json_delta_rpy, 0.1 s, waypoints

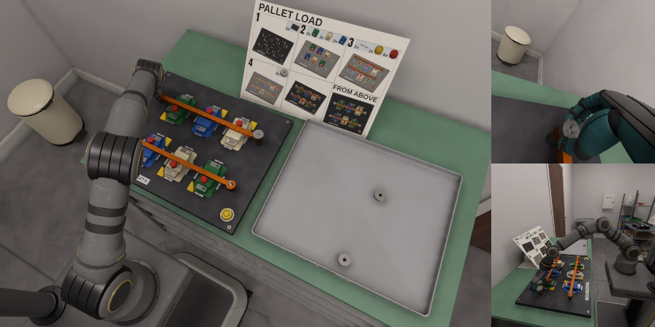R 574 276 75, -1 0 -100, 64 77 -1, 21, tips 11 24 104, 20 56 105, 6 59 104. Base. Camera 162 -325 869, 36 26 -90, 47 -88 -7

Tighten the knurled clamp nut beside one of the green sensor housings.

{"arm": {"position": {"x": 1.2, "y": -0.5, "z": 0.3}, "rotation": {"roll": 0.0, "pitch": -0.1, "yaw": -12.5}, "grip": 0.08, "thumb": {"thumb_x": 5.4, "thumb_y": 31.2, "thumb_z": -14.3}, "index": {"index_x": -2.5, "index_y": -15.6, "index_z": -5.2}, "middle": {"middle_x": -1.1, "middle_y": -12.7, "middle_z": -4.9}}, "base": {"forward": -0.1, "left": 0.2, "turn_left": 0.0}}
